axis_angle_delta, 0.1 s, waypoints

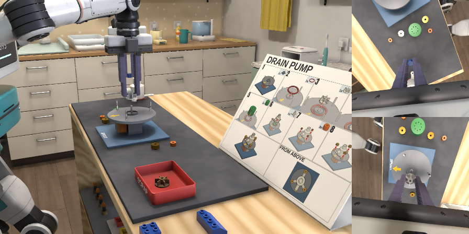R 523 -50 152, 0 0 -100, 94 35 0, 29. L 500 190 157, 0 0 -100, -100 0 0, 14. Camera 613 -1081 416, 4 95 -32, 100 -4 0

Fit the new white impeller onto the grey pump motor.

right position: -0.2 0.9 -1.7; rotation: 0.80 -0.34 -0.49 0.4; gripper: 2.6
left position: 0.0 -0.1 0.0; rotation: -0.90 0.32 0.31 0.1; gripper: 0.0
